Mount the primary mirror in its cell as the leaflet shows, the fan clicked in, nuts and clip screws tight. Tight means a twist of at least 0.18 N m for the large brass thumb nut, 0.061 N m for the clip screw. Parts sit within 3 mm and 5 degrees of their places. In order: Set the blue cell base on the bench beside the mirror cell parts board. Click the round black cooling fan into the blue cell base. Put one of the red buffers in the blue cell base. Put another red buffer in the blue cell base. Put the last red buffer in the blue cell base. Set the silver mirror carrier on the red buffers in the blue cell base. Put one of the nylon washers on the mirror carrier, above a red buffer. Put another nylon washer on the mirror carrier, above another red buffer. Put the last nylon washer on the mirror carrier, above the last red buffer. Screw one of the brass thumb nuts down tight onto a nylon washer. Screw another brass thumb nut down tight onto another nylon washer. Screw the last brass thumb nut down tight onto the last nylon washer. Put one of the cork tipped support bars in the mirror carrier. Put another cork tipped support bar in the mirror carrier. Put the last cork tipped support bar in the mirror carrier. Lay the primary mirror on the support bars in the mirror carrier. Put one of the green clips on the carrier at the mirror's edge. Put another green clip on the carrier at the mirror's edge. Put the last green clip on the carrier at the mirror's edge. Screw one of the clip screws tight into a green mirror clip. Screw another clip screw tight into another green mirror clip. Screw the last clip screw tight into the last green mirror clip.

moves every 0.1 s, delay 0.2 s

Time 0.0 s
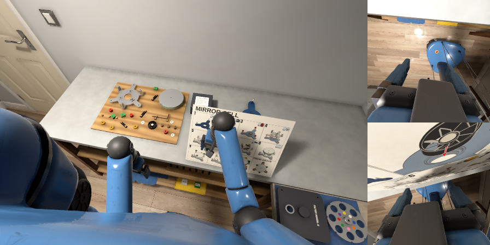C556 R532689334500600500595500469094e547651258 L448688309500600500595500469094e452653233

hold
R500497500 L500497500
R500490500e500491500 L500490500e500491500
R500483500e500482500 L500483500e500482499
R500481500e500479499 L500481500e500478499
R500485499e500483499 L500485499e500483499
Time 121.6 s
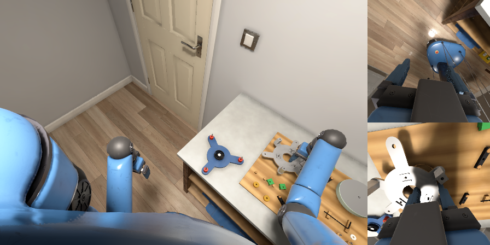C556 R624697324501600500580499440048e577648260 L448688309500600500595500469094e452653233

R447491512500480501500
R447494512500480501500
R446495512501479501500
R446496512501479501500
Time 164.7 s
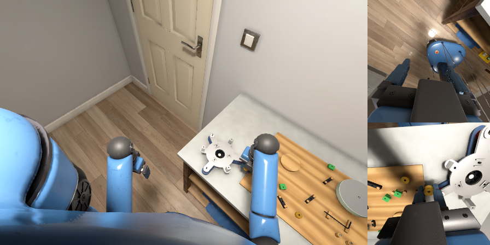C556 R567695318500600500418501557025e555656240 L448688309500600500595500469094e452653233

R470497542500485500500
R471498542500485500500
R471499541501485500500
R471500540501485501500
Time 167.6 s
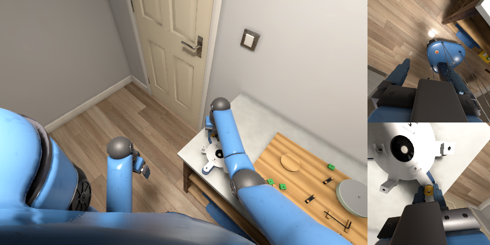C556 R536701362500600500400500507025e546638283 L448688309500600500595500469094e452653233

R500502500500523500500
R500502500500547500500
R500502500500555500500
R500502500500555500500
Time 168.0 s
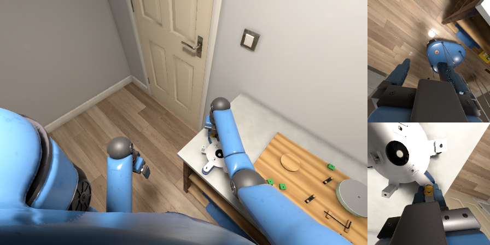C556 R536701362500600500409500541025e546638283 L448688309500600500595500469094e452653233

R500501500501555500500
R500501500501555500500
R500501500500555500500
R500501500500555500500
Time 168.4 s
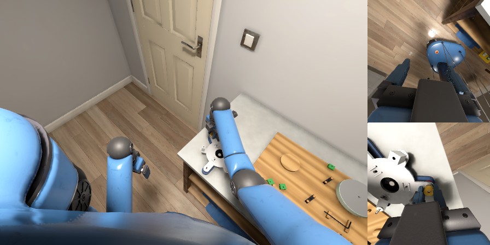C556 R536701362500600500459500591025e546638283 L448688309500600500595500469094e452653233

R500501500501555500500
R500501500500555500500
R500501500500555500500
R500501500501555500500
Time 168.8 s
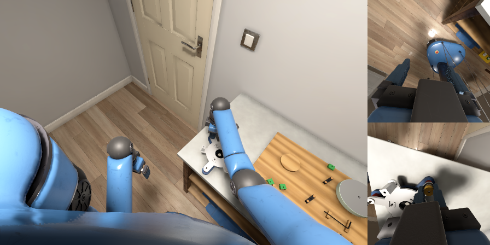C556 R536701362500600500550500586025e546638283 L448688309500600500595500469094e452653233

R500501500500555500500
R500501500500554500500
R500501500501554500500
R500501500500555500500
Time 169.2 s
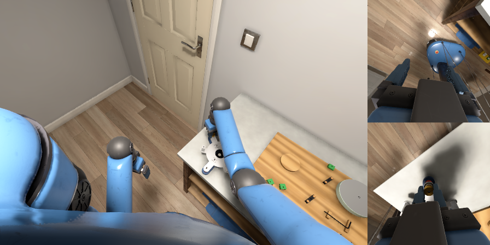C556 R536701362500600499595500531025e546638283 L448688309500600500595500469094e452653233

R500500500500555500500
R500500500500555500500
R500500500500555500500
R500500500500554500500
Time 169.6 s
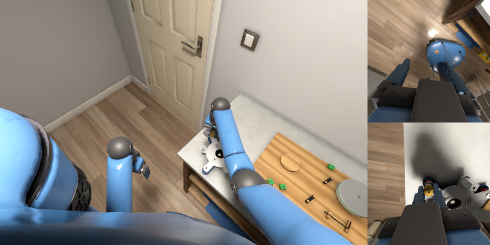C556 R536701362500600499581500441025e546638283 L448688309500600500595500469094e452653233

R500500500500554500500
R500500500500555500500
R500500500500555500500
R500500500500555500500
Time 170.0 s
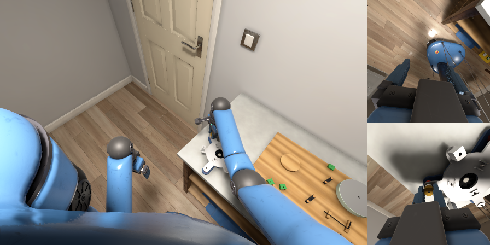C556 R536701362500600500520500402025e546638283 L448688309500600500595500469094e452653233

R500500500500554500500
R500500500500554500500
R500500500500555500500
R500500500500551500515
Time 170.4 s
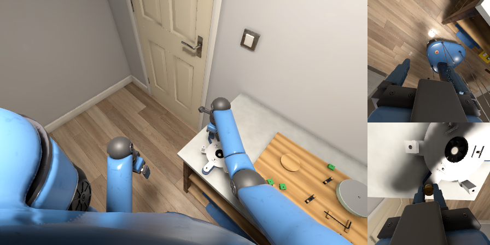C556 R536701362500600500441500419025e546638283 L448688309500600500595500469094e452653233

R500500500500531500507
R500500500500511500500
hold
hold
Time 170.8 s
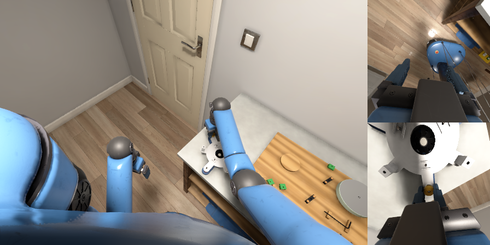C556 R536701362500600500406500466025e546638283 L448688309500600500595500469094e452653233

hold
hold
hold
R500499499500477500500
R500499499500453500500
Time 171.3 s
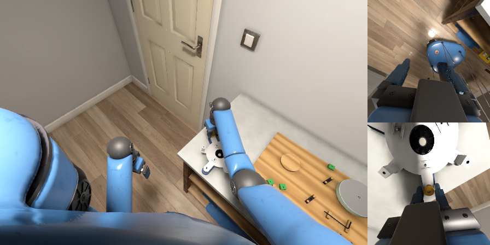C556 R536701362500600500406500466032e546638282 L448688309500600500595500469094e452653233

R500500500500445500500
R500500500500445500500
R500500500500445500500
R500500500500445500500
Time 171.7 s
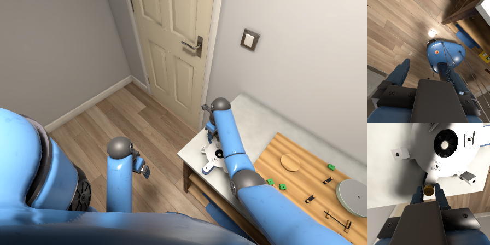C556 R536701361500600500438500421032e546638282 L448688309500600500595500469094e452653233

R500499500500445500500
R500499500500445500500
R500500500500445500500
R500500500500445500500
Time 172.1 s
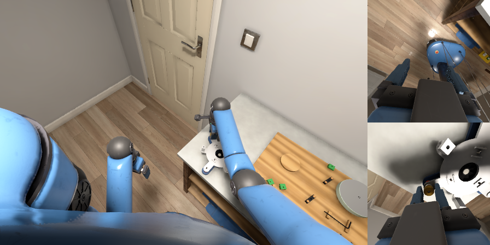C556 R536701361500600500528500404032e546638282 L448688309500600500595500469094e452653233

R500500500500445500500
R500500500500445500500
R500500499500444500500
R500499499500445500500
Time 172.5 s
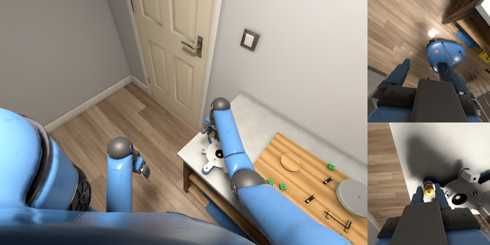C556 R536701362500600500590500457032e546638283 L448688309500600500595500469094e452653233

R500499500500445500500
R500500500500445500500
R500500500500445500500
R500500500500445499500
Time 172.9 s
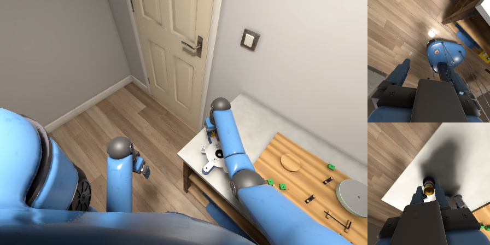C556 R536701361500600500596500529032e546638282 L448688309500600500595500469094e452653233

R500500500500445499500
R500500500500445500500
R500499500500445500500
R500499500500445500500
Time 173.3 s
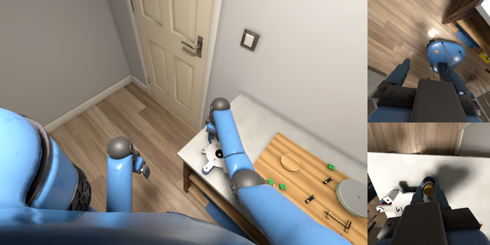C556 R536701361501600500542500591032e546638282 L448688309500600500595500469094e452653233

R500500500500444500500
R501500500500445500500
R500500500500445500500
R500500499500449500468
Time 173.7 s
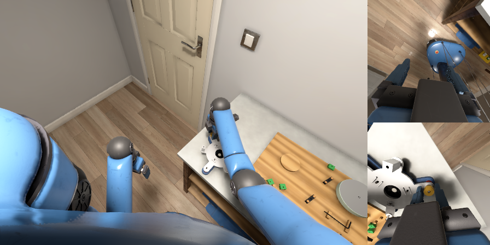C556 R536701362500600500459500591032e546638282 L448688309500600500595500469094e452653233

R500500500500468500500
R500499500500489500500
R500499500
hold
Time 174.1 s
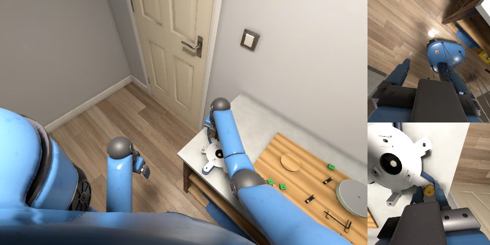C556 R536701362500600500410500543032e546638283 L448688309500600500595500469094e452653233

hold
R500500499500504500500
R500500499500523500500
R500500499500544500500
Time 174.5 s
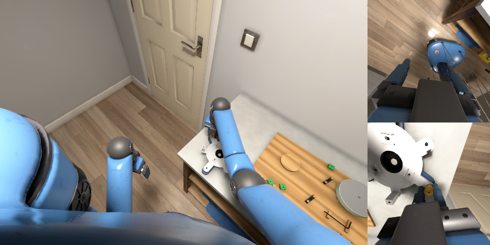C556 R536701362500600500410500544025e546638282 L448688309500600500595500469094e452653233

R500500499500553500500
R500500500500555500500
R500500500500555500500
R500500500500555500500
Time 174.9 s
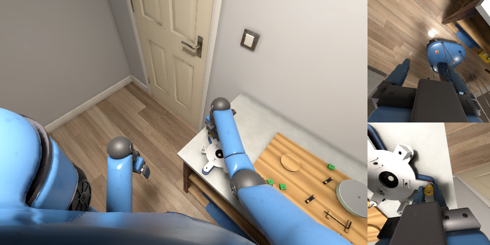C556 R536701361500600500456500590025e546638282 L448688309500600500595500469094e452653233

R500500500500556500500
R500500500500555500500
R500500500500555500500
R500500500500555500500
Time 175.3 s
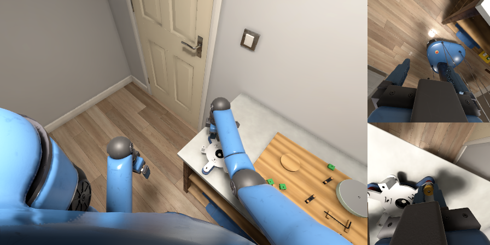C556 R536701362500600500528500596025e546638283 L448688309500600500595500469094e452653233

R500500500500555500500
R500500500500556500500
R500500500500555500500
R500500500500555500500
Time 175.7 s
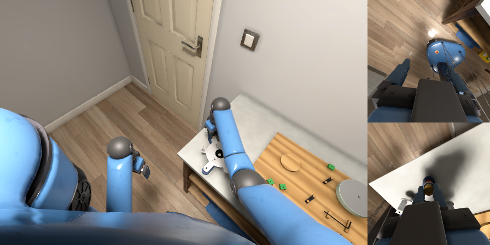C556 R536701362500600500594500533025e546638283 L448688309500600500595500469094e452653233

R500500500500555500500
R500500500500555500500
R500500500500555500500
R500500500500555500500
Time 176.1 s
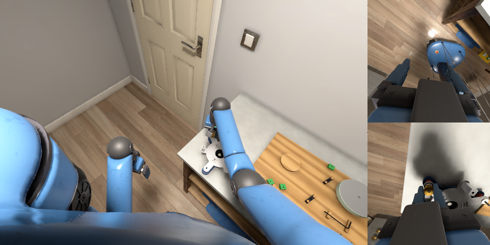C556 R536701361500600500588500452025e546638283 L448688309500600500595500469094e452653233

R500500500500555500500
R500500500500555500500
R500500500500556500500
R501500500500556500500
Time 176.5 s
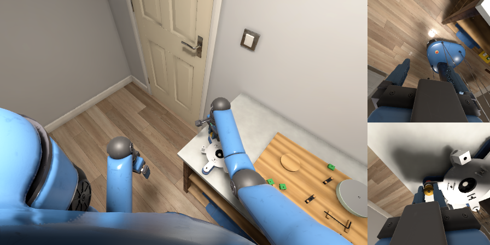C556 R536701362500600500532500405025e546638283 L448688309500600500595500469094e452653233

R501500500500555500500
R500499500500555500500
R500499500500555500500
R500499499500551500515
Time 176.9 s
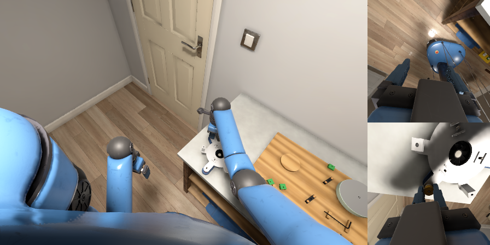C556 R536701362500600500450500413025e546638282 L448688309500600500595500469094e453653233

R500499499500532500507
R500499499500511500500
hold
R500500500
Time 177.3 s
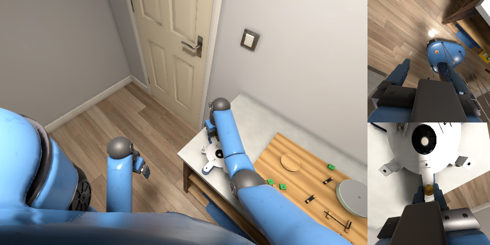C556 R536701361500600500406500466040e546638282 L448688309500600500595500469094e452653233

hold
hold
hold
R500500500500477500500
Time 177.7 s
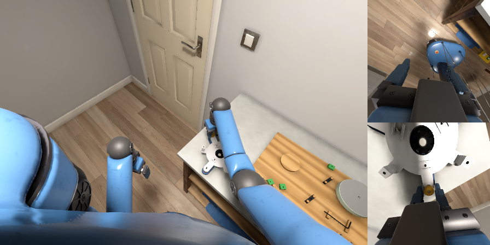C556 R536701361500600500406500466032e546638282 L448688309500600500595500469094e452653233

R500500500500453500500
R500499500500446500500
R500499499500445500500
R500500499500445500500
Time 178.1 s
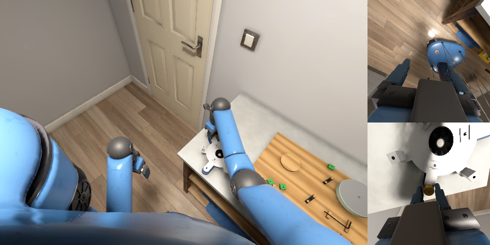C556 R536701362500600500438500422032e546638282 L448688309500600500595500469094e452653233

R500500500500445500500
R500500500500445500500
R500500500500445500500
R500500500500445500500
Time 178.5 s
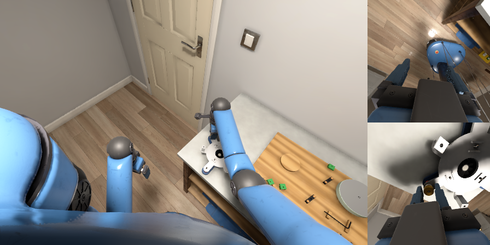C556 R536701361500600500518500402032e546638282 L448688309500600500595500469094e452653233

R500499500500445500500
R500499500500445500500
R500500500500445500500
R500500500500445500500
